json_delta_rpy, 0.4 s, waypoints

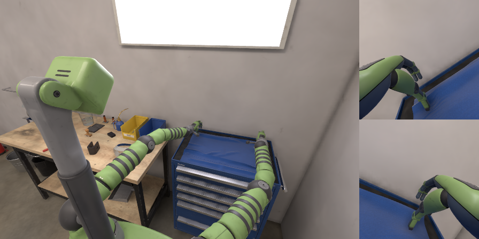R 1009 -488 1001, 62 -11 -78, 77 -13 63, 63, tips 15 0 145, 23 78 144, 6 79 144. L 1011 -14 1001, 62 -11 -78, -77 14 -63, 63, tips 15 0 145, 23 -79 144, 6 -79 144. Camera -174 -262 1761, 83 29 -48, 33 -94 -1

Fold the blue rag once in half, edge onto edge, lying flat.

{"right": {"position": {"x": -26.2, "y": -0.8, "z": -9.6}, "rotation": {"roll": 1.7, "pitch": 9.0, "yaw": 0.1}, "grip": 0.43, "thumb": {"thumb_x": -0.8, "thumb_y": 8.8, "thumb_z": 1.5}, "index": {"index_x": 0.0, "index_y": -6.6, "index_z": 0.0}, "middle": {"middle_x": -0.1, "middle_y": -5.9, "middle_z": 0.0}}, "left": {"position": {"x": -25.9, "y": 0.3, "z": -12.3}, "rotation": {"roll": 1.8, "pitch": 8.1, "yaw": 0.2}, "grip": 0.43, "thumb": {"thumb_x": -0.1, "thumb_y": -10.5, "thumb_z": 1.4}, "index": {"index_x": -0.2, "index_y": 7.5, "index_z": -1.0}, "middle": {"middle_x": 0.0, "middle_y": 5.7, "middle_z": -1.0}}}
